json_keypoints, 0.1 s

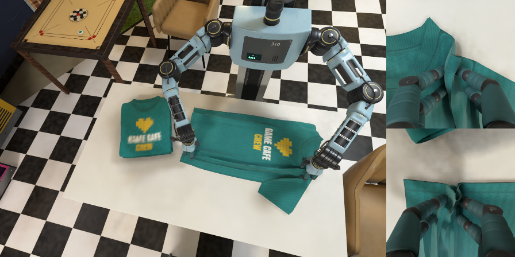R 541 -280 17, 0 0 -100, -100 0 0, 9, tips 18 -12 132, 19 13 131, -19 17 131, -19 -34 131. L 544 286 16, 0 0 -100, 100 0 0, 9, tips 18 12 131, 19 -13 131, -19 -12 131, -19 31 131. Base. Camera 870 -95 1064, -39 -17 -91, -21 97 -10
{"right": {"points": [541.1, -280.1, 136.6, 555.9, -280.2, 16.6, 527.0, -280.1, 16.5], "thumb": [18.2, -11.7, 131.5], "index": [18.6, 13.3, 130.9], "middle": [-18.6, 16.7, 130.7], "ring": [-18.6, -33.9, 131.1]}, "left": {"points": [544.2, 286.5, 136.2, 558.7, 286.1, 16.2, 530.0, 286.2, 16.2], "thumb": [18.2, 12.3, 131.2], "index": [18.6, -12.6, 130.8], "middle": [-18.6, -12.3, 130.8], "ring": [-18.6, 30.6, 130.7]}, "base": [0.0, 0.0, 0.000]}

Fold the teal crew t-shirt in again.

{"right": {"points": [541.7, -280.7, 133.1, 551.2, -280.7, 13.1, 531.2, -280.6, 13.1], "thumb": [18.7, -6.3, 129.0], "index": [18.6, 6.3, 128.4], "middle": [-18.6, 9.1, 128.7], "ring": [-18.6, -25.4, 130.1]}, "left": {"points": [544.6, 287.1, 132.6, 554.4, 286.7, 12.6, 534.4, 286.8, 12.6], "thumb": [18.2, 7.3, 131.2], "index": [18.6, -9.5, 130.8], "middle": [-18.6, -8.3, 130.8], "ring": [-18.6, 31.9, 130.8]}, "base": [-0.1, 0.1, 0.000]}
